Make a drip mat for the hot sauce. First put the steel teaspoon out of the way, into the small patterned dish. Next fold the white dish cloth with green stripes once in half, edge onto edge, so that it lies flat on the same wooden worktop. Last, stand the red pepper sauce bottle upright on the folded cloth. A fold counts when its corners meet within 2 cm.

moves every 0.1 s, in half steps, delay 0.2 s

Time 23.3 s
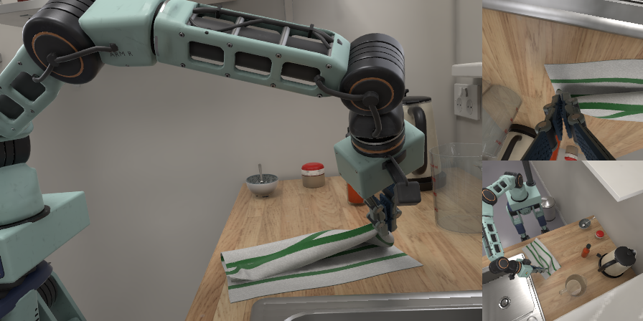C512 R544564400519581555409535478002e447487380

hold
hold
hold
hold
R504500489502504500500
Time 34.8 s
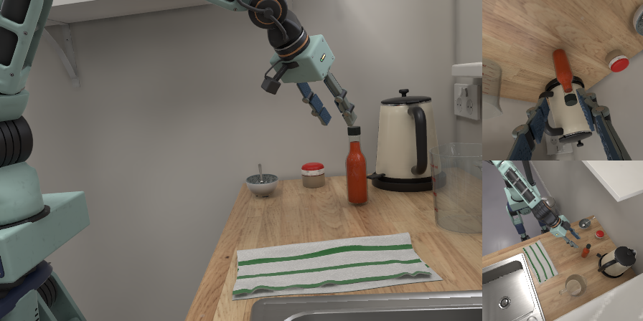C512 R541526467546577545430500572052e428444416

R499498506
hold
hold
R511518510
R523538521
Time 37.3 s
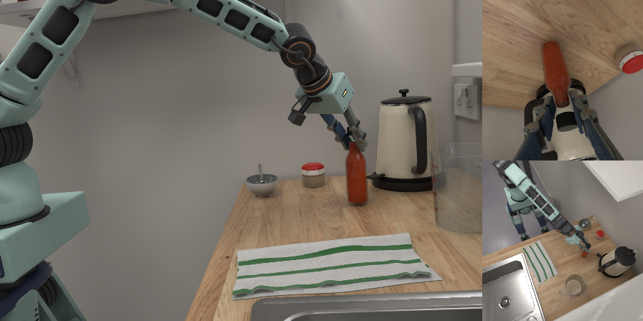C512 R553545480546577545430499572027e444456422

R475446446
R466464426
R462486414
R458500409
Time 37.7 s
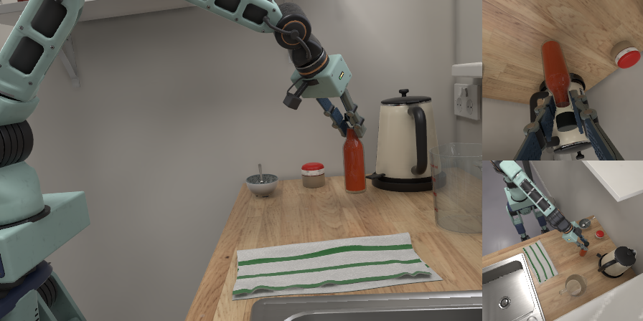C512 R549534472546577545431500572027e436450417

R457500405
R458498407
R458498407
R458500407
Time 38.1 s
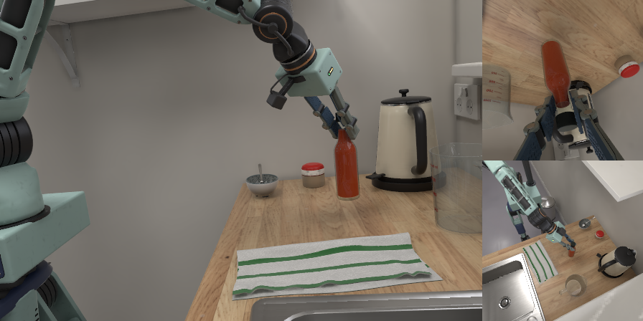C512 R539533449546576545431500572027e427446406

R458498409500500500500
R458498409
R458500407
R457498405
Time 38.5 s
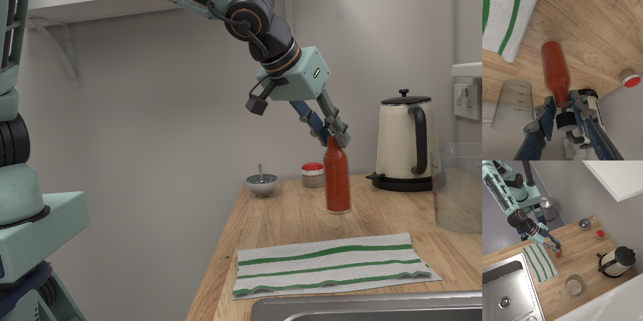C512 R531533432547576545431500572027e417443398

R460500409
R462508416
R467518428
R479528452
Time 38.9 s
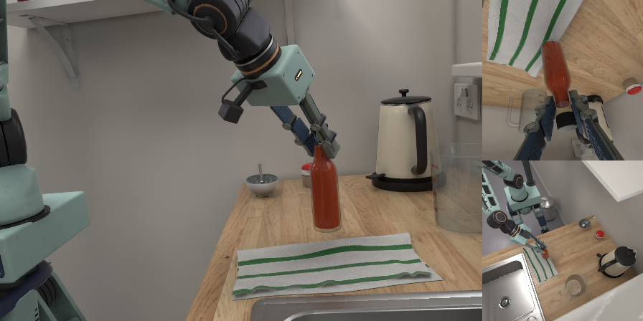C512 R521534412546576545431500572027e410443392

R489534480
R497522497
R500506500
hold
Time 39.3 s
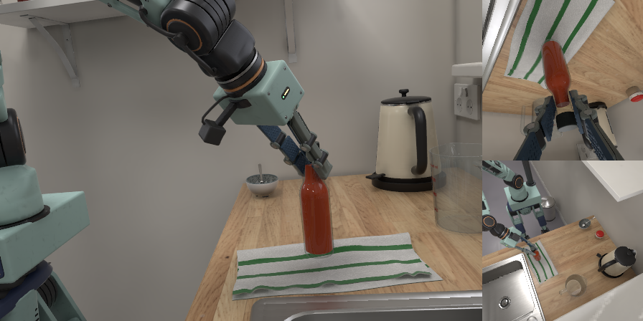C512 R517540403546576545430500572027e409445387

R500498500
R500500500
R500506500
R500514500
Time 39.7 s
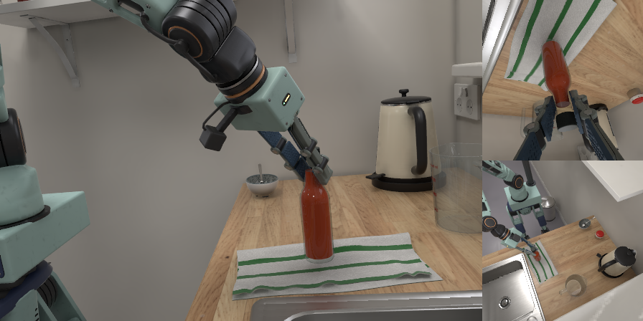C512 R517540403546577545430500572027e409445387

R498518500
R498518500
R500510498
hold
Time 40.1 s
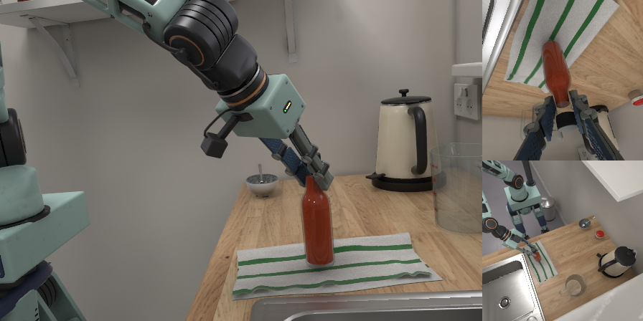C512 R517544403546577545431500572027e410447386

hold
hold
R500500500500500500529
hold
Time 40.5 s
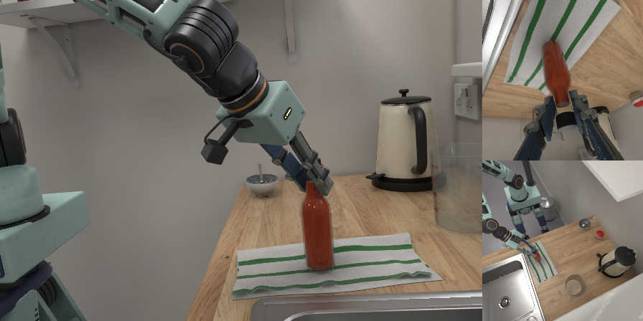C512 R517545403546577545430500572027e411447385

hold
hold
hold
hold
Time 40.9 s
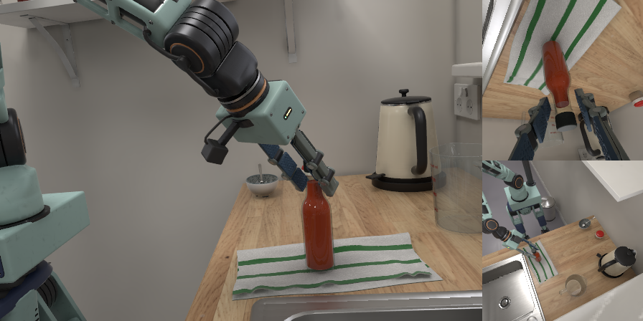C512 R517545403546577545430500572056e411447385

R498498499
R489484490
R479464480
R468442468
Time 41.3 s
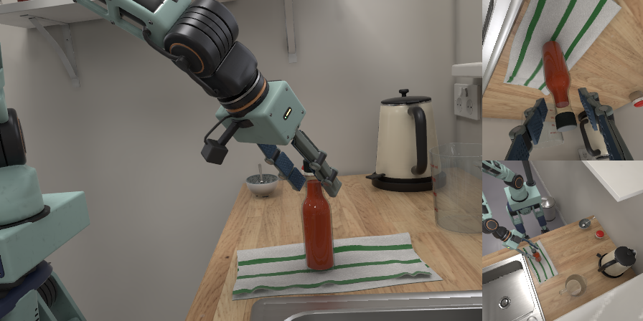C512 R517544403546577545430500572056e410446386

R462428462
R462420462
R466422467
R476436475
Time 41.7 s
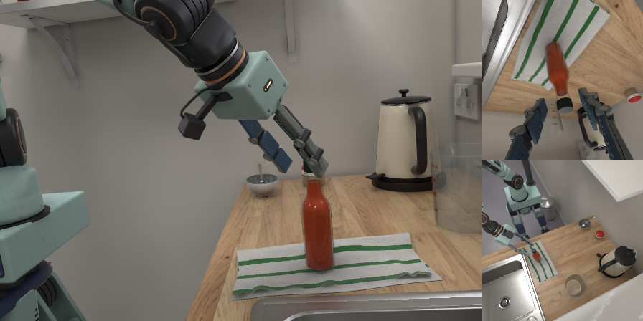C512 R510531396546577544431500572056e401440391

R484456483
R494478491
hold
R500500500
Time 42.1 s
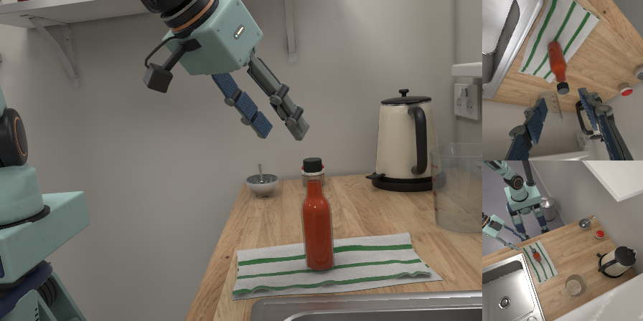C512 R505519391546577544431500572056e397438395

hold
hold
hold
hold
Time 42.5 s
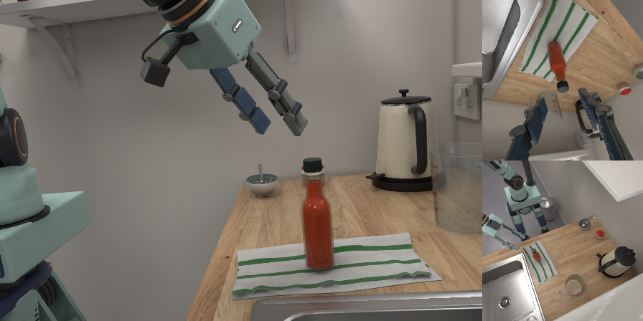C512 R505518391546577545431500572056e397438395

hold
hold
hold
hold
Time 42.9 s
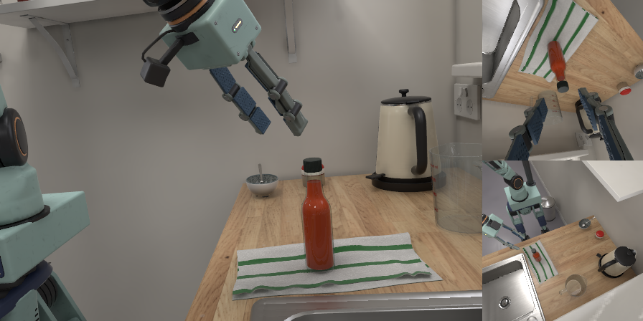C512 R505518391546577545431500572056e397438395

done
